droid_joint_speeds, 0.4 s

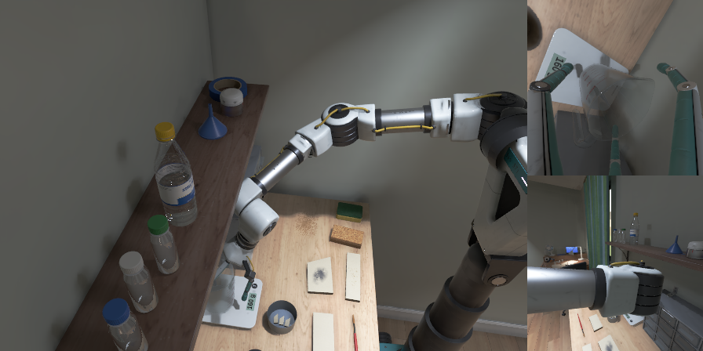R joints 78 14 -98 60 -112 53 -122, 730 44 119, 44 13 -89, 90 -7 44, 175, tips 0 -94 199, 82 47 200, -83 49 199. Torso joints 544. Base. Camera 538 643 1089, 6 -75 -66, -100 -8 0

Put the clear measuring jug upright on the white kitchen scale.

[0.15, 0.31, -0.07, 0.77, -0.37, 0.08, 0.59, 0.00, 0.000, 0.000, 0.000, 0.000, 0.000, 0.000, 0.000, 0.000, 0.000, 0.000, 0.000, 0.000, 0.000]
